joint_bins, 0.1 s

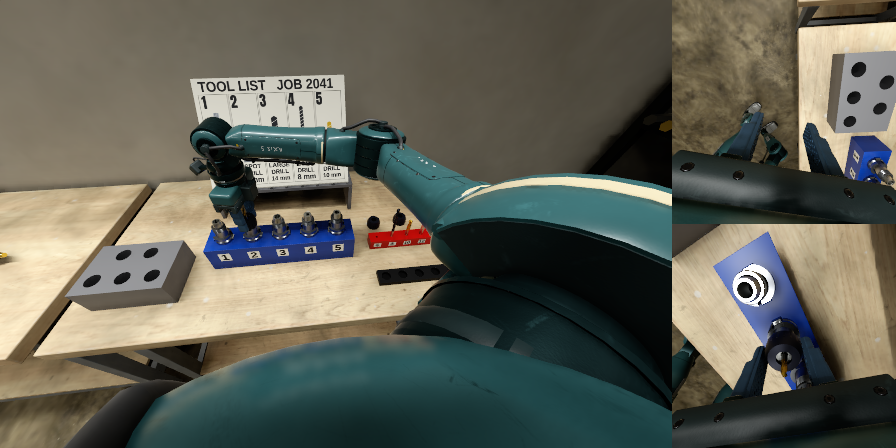R joints 80 27 -80 78 -100 94 7, 538 -139 942, -1 -1 -100, 68 -74 0, 41. L joints 92 49 -79 92 -88 103 -97, 493 266 1052, 0 0 -100, 64 -77 0, 50. Torso joints 406. Base. Head -40 46. Camera 91 -52 1336, 53 -45 -72, -64 -76 0

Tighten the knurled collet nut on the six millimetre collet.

127 128 130 128 127 129 158 87 128 128 128 128 128 128 128 116 128 128 128 128 128 128
